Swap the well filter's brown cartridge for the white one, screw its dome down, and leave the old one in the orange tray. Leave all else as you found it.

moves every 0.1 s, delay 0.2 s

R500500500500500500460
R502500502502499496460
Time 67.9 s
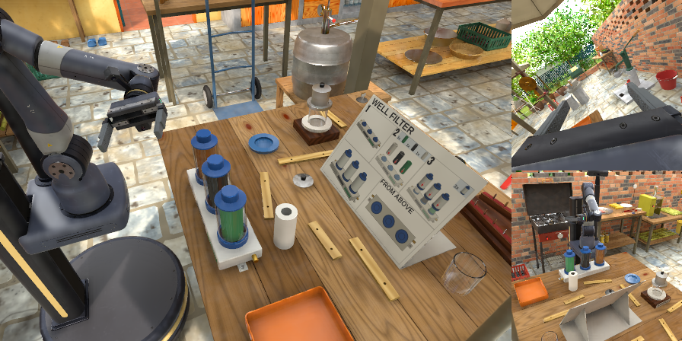C542 R439605387511507401403523491110e356567435

R504501507504498490460
R508502514509497479460
R513503521514495468500
R516503527520496460500
R516504530524497456500
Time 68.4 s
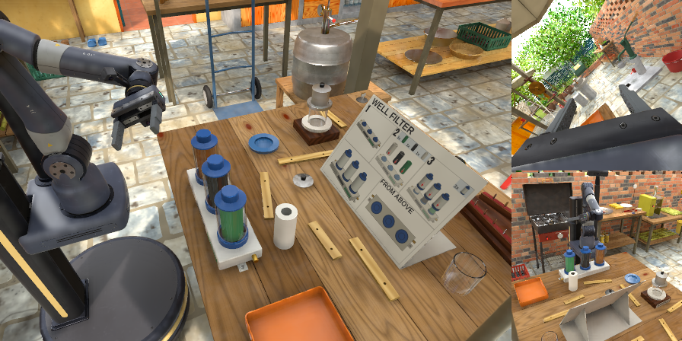C542 R442606391517513402411545491078e355567434

R517505531527499456500
R517505531530502457500
R517505530533505460500
R517506530536507461500
R515506529537510464500
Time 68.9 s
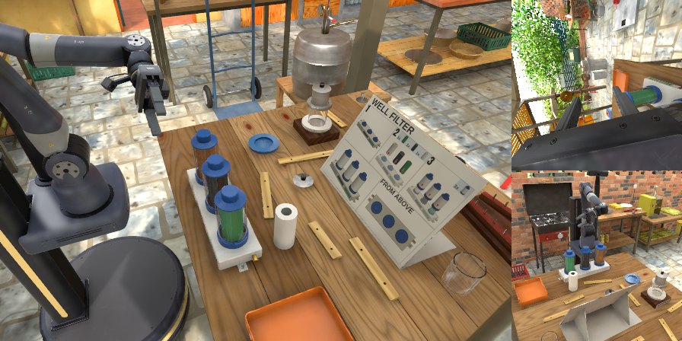C542 R451609410541540418479592534061e350568430

R514507528538513467500
R514508528540516470500
R513508528541519473500
R512509526542522477500
R511510524542524481500
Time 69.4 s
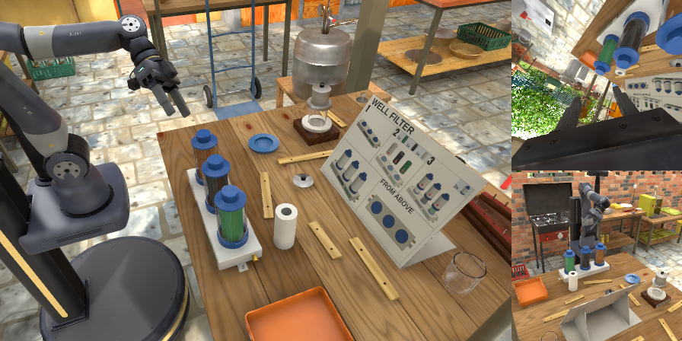C542 R459613426553563443541539582061e349568430

R510511523542527485500
R508512522541530489500
R506513521539533494500
R505512520538535497500
R505513517535538501500
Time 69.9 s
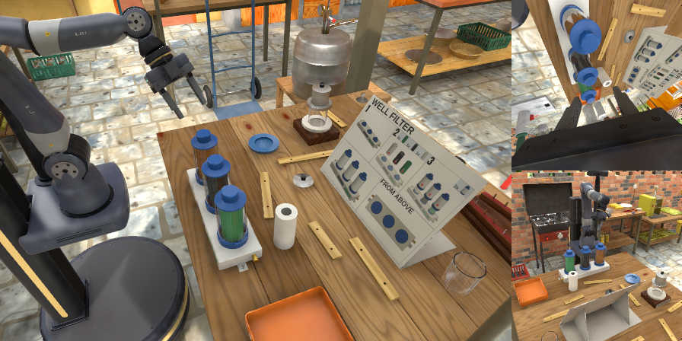C542 R463619439548583473582468547061e354567433

R504513515532540505500
R503514514528543508500
R501515512524545511500
R499515509519545513500
R498515506514544514500
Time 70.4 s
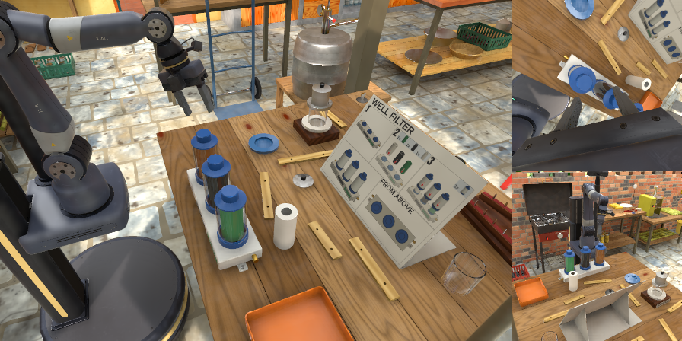C542 R465627447526596495586475456061e367566437

R498513504509540513500
R498511502504533511500
R498508501502524508500
R499505501501516505500
R499503500500509503500
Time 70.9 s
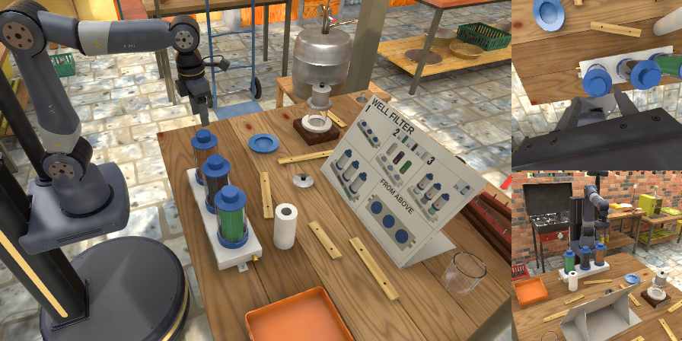C542 R464633450503600500541499409061e379567438

hold
R500500499
hold
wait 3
R500508499
R501518498
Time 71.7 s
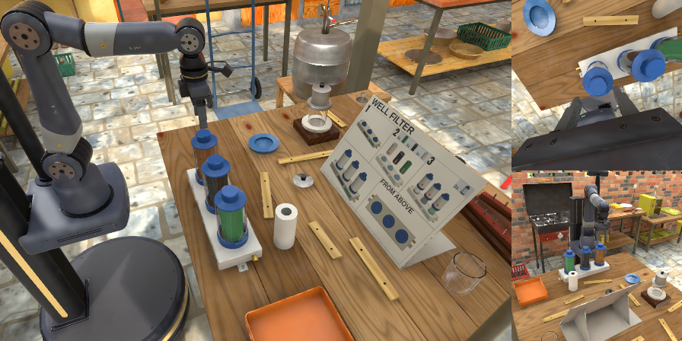C542 R464634450500600500533500406061e381567438

R502524497500501500500
R502526496
R501521497
R500514498500500500460
R500507499500500500460
